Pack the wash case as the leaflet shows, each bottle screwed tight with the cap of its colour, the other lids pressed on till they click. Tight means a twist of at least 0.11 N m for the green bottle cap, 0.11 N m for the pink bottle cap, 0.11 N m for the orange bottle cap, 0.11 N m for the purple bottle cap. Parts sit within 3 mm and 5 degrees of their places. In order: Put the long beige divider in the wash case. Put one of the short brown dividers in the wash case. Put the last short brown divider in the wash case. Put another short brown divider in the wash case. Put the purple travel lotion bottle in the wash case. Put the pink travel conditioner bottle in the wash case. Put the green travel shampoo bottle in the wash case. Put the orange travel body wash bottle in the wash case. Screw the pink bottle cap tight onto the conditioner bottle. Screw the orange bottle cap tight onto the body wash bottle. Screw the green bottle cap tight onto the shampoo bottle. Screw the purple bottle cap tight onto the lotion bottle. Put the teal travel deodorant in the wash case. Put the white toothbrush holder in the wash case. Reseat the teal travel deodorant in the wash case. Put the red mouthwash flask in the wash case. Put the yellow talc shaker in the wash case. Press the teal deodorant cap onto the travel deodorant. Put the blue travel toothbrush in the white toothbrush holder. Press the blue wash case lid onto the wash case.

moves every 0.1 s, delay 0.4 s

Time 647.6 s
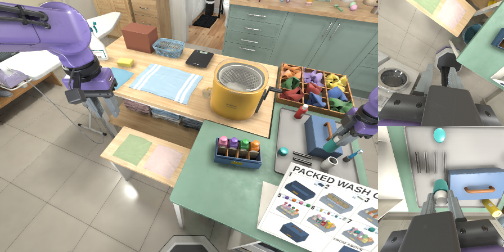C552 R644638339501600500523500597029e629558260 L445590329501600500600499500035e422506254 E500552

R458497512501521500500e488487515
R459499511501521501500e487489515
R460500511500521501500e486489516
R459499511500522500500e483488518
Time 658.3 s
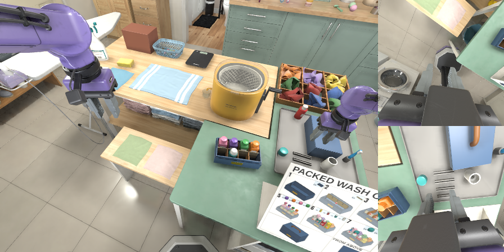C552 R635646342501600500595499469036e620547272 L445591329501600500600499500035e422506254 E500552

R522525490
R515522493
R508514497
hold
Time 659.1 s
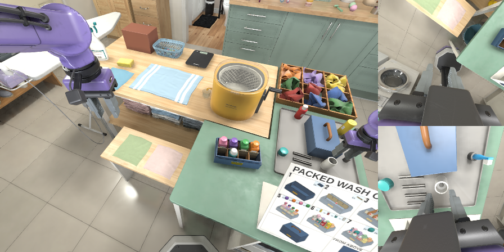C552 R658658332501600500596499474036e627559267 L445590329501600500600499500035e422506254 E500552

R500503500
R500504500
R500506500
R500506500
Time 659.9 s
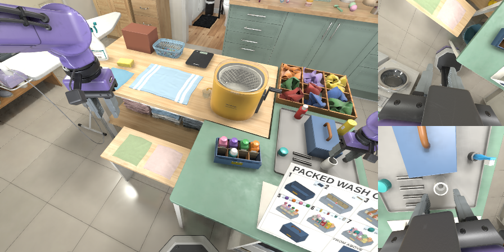C552 R658660332501600500596499474052e627560267 L445590329501600500600499500035e422506254 E500552

R500507500
R500507500
R500507500
R500508500
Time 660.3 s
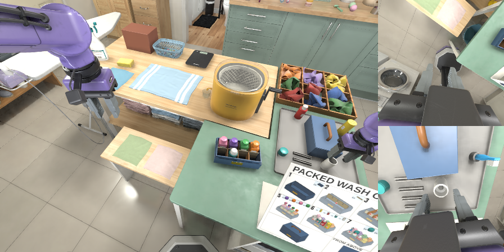C552 R658662332501600500596499474052e626561268 L445590329501600500600499500035e422506254 E500552

R500507500
R500507500
R499507500500501500500
R499507500
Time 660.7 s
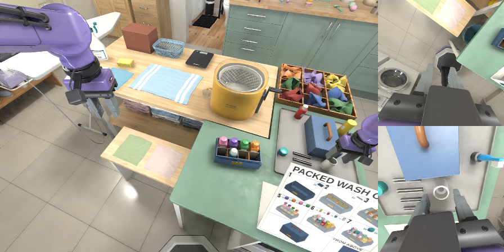C552 R658665332501600500596499474052e626563269 L445590329501600500600499500035e422506254 E500552

R500507499
R500507500
R500507500
R500507500
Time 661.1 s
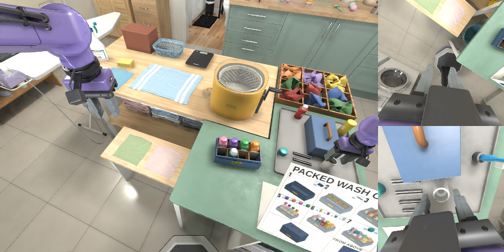C552 R658667332501600500596499473052e625564271 L445590329501600500600499500035e422506254 E500552

R500505500
R500504500
hold
hold
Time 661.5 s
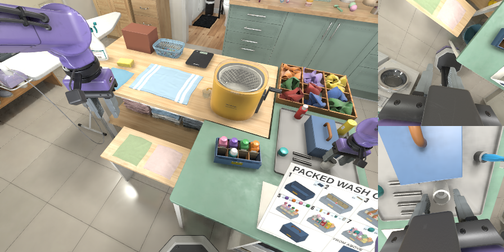C552 R658670332501600500596499473052e625566272 L445590329501600500600499500035e422506254 E500552

hold
R500500500500500500460
R500500500500500500460
R500500500500500500460
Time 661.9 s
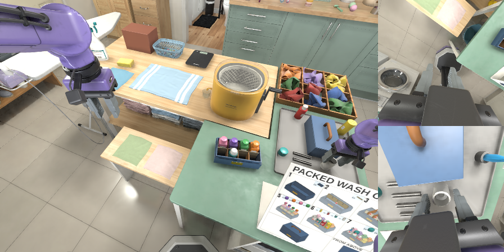C552 R658671332501600500596499473052e625567272 L445590329501600500600499500035e422506254 E500552

R500499500500500500490
R500499500500500500490
R500499500500500500490
hold
R500500500
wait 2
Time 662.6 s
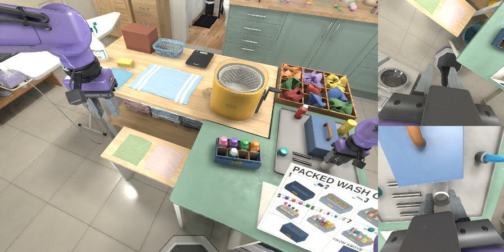C552 R658671332501600500596499473036e625567272 L445590329501600500600499500035e422506254 E500552

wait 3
R500494499
R500487499
R500477499
R500470498499500501500
R498464499e505483486
R493462501
R485466506499499500500
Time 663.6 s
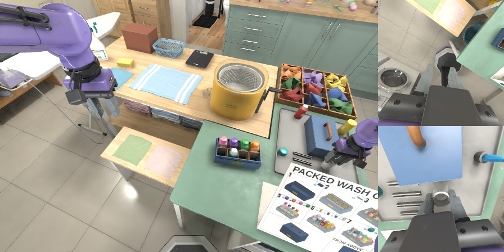C552 R658670332501600500596499473036e625566271 L445590329501600500600499500035e422506254 E500552

R476473510
R468479513
R463483515500499500500
R462484516500498500500
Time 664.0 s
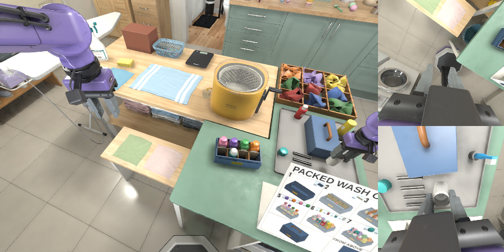C552 R657658332500600500596500473036e627560267 L445591329501600500600499500035e422506254 E500552

R461484517e490486509
R461484517
R460485517500499501500
R460486517
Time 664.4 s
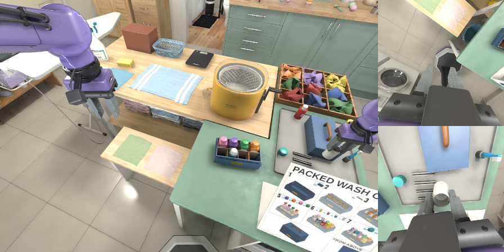C552 R648650336501600499597499474036e625553267 L445591329501600500600499500035e422506254 E500552

R460487517
R460490515500499500500
R459492514500499500500e485491513
R457495512500498500500e485492513
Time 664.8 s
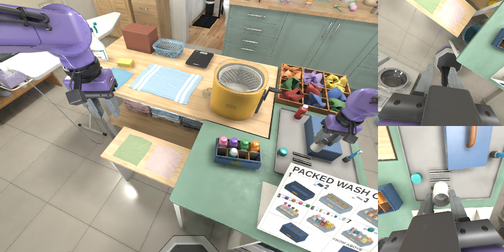C552 R634645341501600499597499475036e621548271 L445591329501600500600499500035e422506254 E500552

R456498510e484493513
R455499509e483493514
R456499509
R456498509
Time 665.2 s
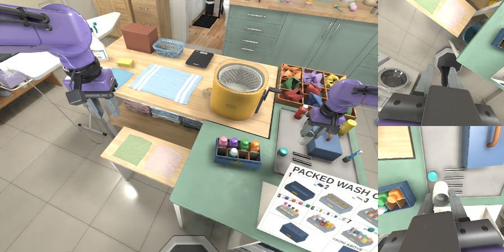C552 R621641347500600499597499476036e615543275 L445591329501600500600499500035e422506254 E500552

R456498509500499500500
R456498508
R456499508
R457499509500499501500
